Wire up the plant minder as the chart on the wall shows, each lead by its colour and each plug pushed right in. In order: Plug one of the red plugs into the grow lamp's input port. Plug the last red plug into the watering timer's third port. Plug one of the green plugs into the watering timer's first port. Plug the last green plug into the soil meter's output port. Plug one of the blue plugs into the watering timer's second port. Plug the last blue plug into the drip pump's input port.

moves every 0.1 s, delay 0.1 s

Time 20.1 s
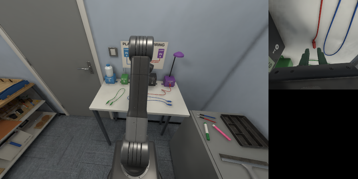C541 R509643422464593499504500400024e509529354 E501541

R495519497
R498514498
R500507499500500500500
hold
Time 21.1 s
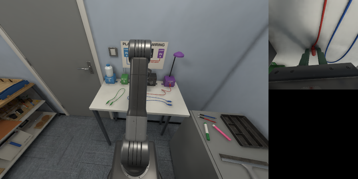C541 R507651421464593498506500400015e508532357 E501541

hold
hold
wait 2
R501489499500506500500
R504479500500512500500
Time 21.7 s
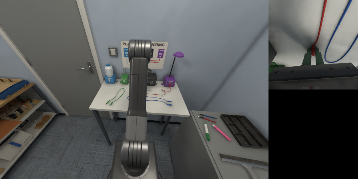C541 R507650421464593499503500400011e509531356 E501541

R510475499500520500500
R515479499500526500500
R520485499500529500500
R523491499500530500500
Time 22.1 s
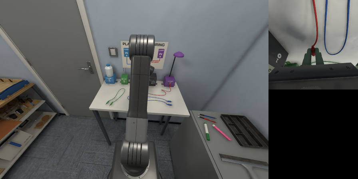C541 R513641421466593512468500405011e511525348 E501541

R524495499500531500500
R525496500500532500500
R526497501500531500500
R527498501500531499500
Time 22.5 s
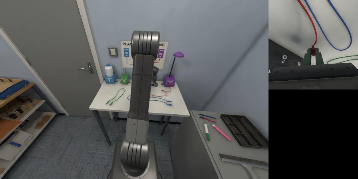C541 R524640421474593525429499430011e513522343 E501541

R529499502500531499500
R530500502500531500500
R531501503500532500500
R530502503500532500500
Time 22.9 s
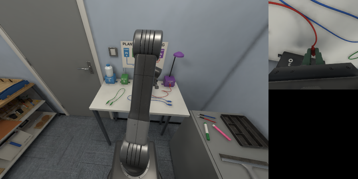C541 R537640423488593534405499469011e515521341 E501541

R527503508500529499500
R523505515500526499500
R515505523500518499500
R508504527501510500500
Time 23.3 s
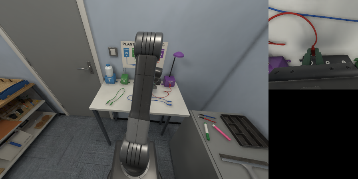C541 R547642429502593535400500505011e516524346 E501541

R504502523
R502501516500501500500
R500500508
hold
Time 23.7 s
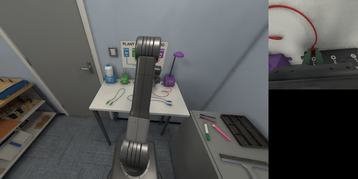C541 R548643437503593535400500509011e516528351 E501541

R500499499
hold
hold
R501498501
R502497503
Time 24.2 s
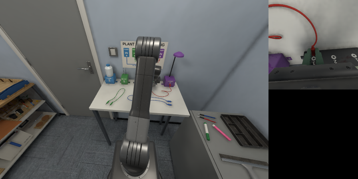C541 R548643437503593536400500509011e517528351 E501541

R502497505
R501498505
R500499505
R500500505
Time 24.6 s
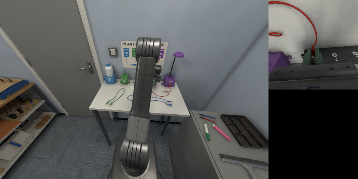C541 R549642439503593536400500509011e517529353 E501541

R500500505
R501500505
R502498505
R502498506501501499500
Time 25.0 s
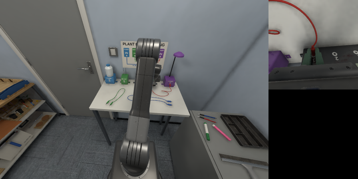C540 R549643441502594535400499508011e517530354 E501541

R502498507
R503499509
R503499509
R500500500500500500500
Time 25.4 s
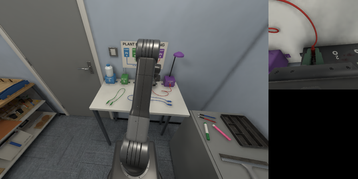C540 R549643443503594534400500509011e517531356 E501541

R501499500501500500500
hold
hold
hold
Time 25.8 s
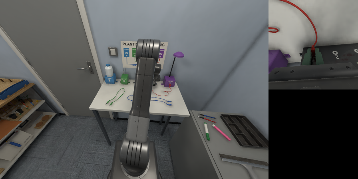C541 R549643442502594534400499509011e517531355 E501541

hold
R500499499500500500500
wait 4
R500499499500500500514
R500499499500500500510
hold
hold
hold
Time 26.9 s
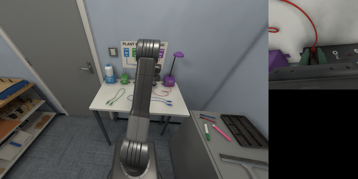C541 R549643442502594534400499509021e517531355 E501541

hold
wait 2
R497491490502495499500
R492483480502489499500
R485479472501481499500
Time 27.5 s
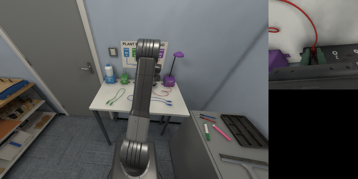C541 R548640439501593536400500504021e517527350 E501541

R478483470500475499500
R473487470500471500500
R470491471500469500500
R468493473500469500500
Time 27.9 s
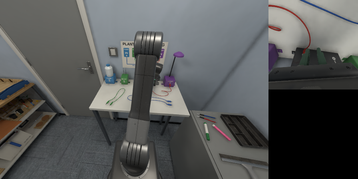C541 R539634428489593534406501467021e515520340 E501541

R466495474499469500500
R466496475499469500500
R467496475500469500500
R467496476500469500500
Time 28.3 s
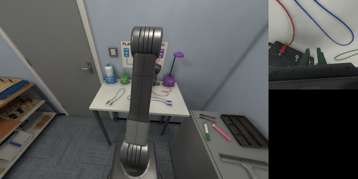C541 R525632417475594526430501428021e511517335 E501541

R466496477500470500500
R465497480500470500500
R464497482500470500500
R464500482499469500500
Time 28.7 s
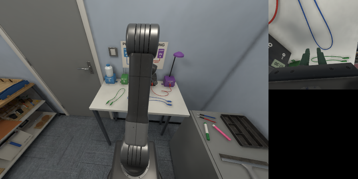C540 R510631408467594513469502405021e507516332 E501541

R464502481499469500500
R463502482500470500500
R463500483500470500500
R463500483500469500500
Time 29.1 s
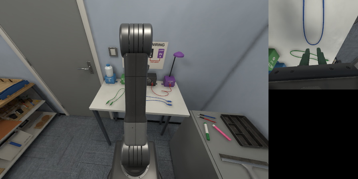C541 R494632401466594497514501401021e501516333 E501541

R462501483500469500500
R460502483500470500500
R459504485499470500500
R458507487499470500500
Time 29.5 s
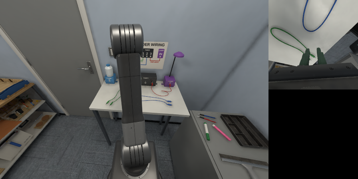C540 R478632394471594482556501417021e492517334 E501541

R457509489500471500500
R461509490500475500500
R466510492500480500500
R475509496500485500500
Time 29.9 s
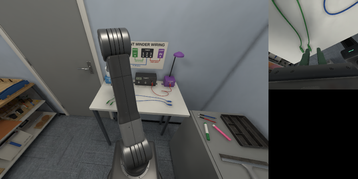C541 R461636390482594471584500446021e482521338 E501541

R483508498500490500500
R492504499
R498501499
hold
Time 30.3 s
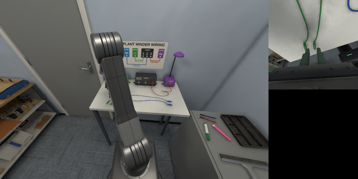C541 R454639389486594469590499457021e478523339 E501541

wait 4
R501499499
hold
hold
R500508492500500501500
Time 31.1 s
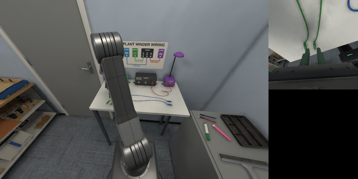C541 R454639390485594469590500456021e478522339 E501541

R499517486499500501500
R499520485
R500520488
R501517492
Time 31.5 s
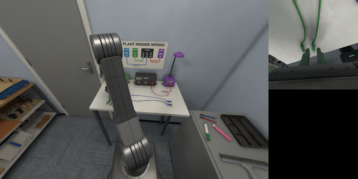C541 R454647384485594468590500456021e476524341 E501541

R500512496
R500506498
hold
hold
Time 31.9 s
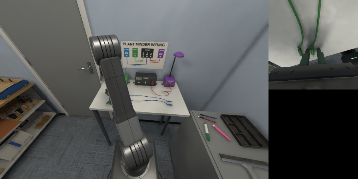C541 R454651383485594468590500456021e475525343 E501541

hold
R501499499500500500479
hold
hold
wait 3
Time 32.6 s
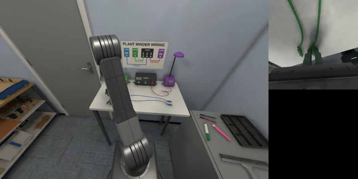C541 R454651384485594468590500456009e475525343 E501541

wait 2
R501491499500506501500
R503483500500513501500
R507480503500520500500
R511481507500525500500
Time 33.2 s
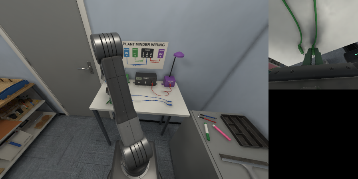C540 R455646384479593471581500441009e479522339 E501541

R514485509500528500500
R517489509500529500500
R519493510500530500500
R520494511500531500500
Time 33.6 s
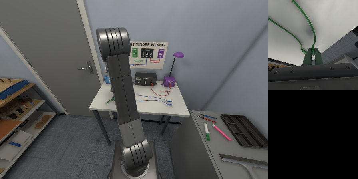C541 R461641389469593483549500413009e486518335 E501541

R522496512500531500500
R523497513500530500500
R523497514500530500500
R523497514500530499500
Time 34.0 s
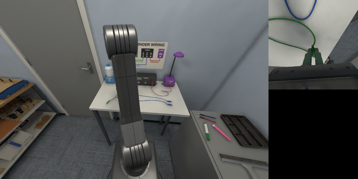C541 R471640394464593498505500400009e492516332 E501541

R523497515500530499500
R524498515500530500500
R526499515500530500500
R526499515501530500500
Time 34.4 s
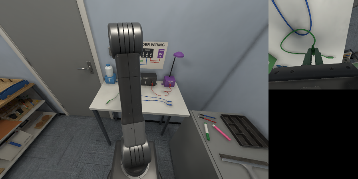C541 R481639401467593513461499408009e496515331 E501541

R526499515501531499500
R528500516500531499500
R528500517500530500500
R527500517500530500500
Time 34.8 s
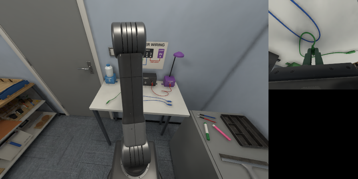C540 R493639409476593527425499434009e498515331 E501541

R527500517500531500500
R526500519500531499500
R525501523500530499500
R524502527500530500500
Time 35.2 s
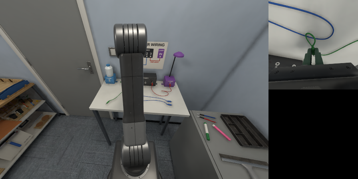C540 R504639417490594534404500473009e499517335 E501541

R523503532501527500500
R520502536501522500500
R515502535500515500500
R509502531500508499500
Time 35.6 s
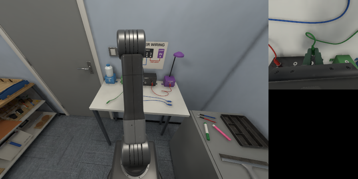C541 R513641432501594535400499506009e500523345 E501541

R505502524501503499500
R503501516501501500500
R502500508
hold
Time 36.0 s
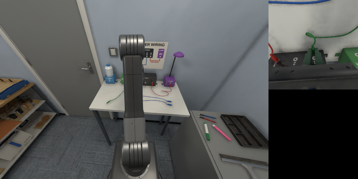C541 R514642440503594535400500509009e500526350 E501541

hold
R500499499
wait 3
R499499499
hold
hold
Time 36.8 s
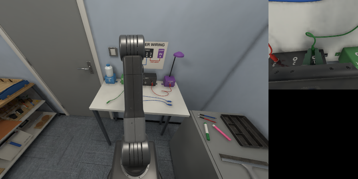C541 R514642440503594535400500509009e500526350 E501541

hold
R500500501
R500501503
R500502504500501500500
R500501504
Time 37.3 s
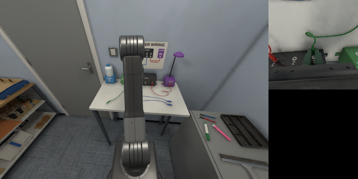C541 R514642441503594535400500509009e500527351 E501541

R500500505
R500499505
R501500505
R500500506
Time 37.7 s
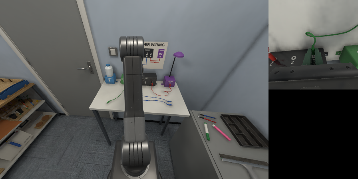C540 R514642443503594535400500510009e500528353 E501541

R500500506
R500499505
R500499506
R501500508
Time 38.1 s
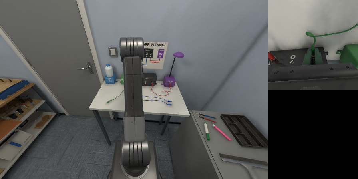C540 R514643445503594534400500510009e500529354 E501541

R501500509
R500500509
R500500510
R500500500501500500500
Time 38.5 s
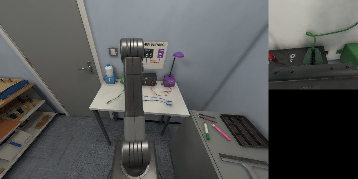C540 R514643447503594533400500510009e500530356 E501541

R500500500
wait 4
R500499499
hold
hold
hold
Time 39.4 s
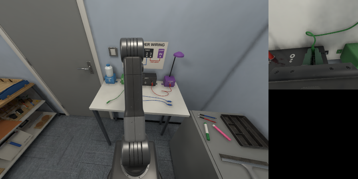C541 R514643446503594534400500510009e500530354 E501541

R500499499500500500515
R500499499500500500512
hold
hold
hold
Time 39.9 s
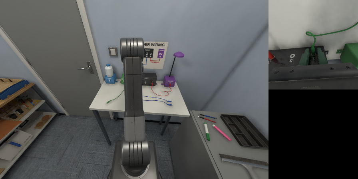C541 R514643446503594534400500510024e500530354 E501541

hold
hold
R500499499500500500507
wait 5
R497492491502494500500
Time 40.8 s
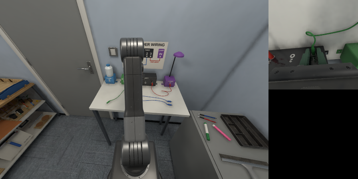C541 R514643446503594534400500510021e500530354 E501541

R493485481502488500500
R489481473501480499500
R484483471500474499500
R481487470500471500500
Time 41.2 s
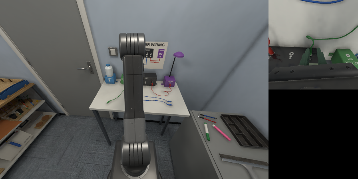C541 R510636436494593535402501483021e500522345 E501541

R480492470500470500500
R479495471500470500500
R478496473500470500500
R477496474500469500500
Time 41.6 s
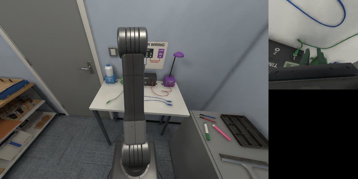C541 R501633424480593530418501442021e500518337 E501541

R477496475499469500500
R476495476499469500500
R475496478500469500500
R475498480500470500500
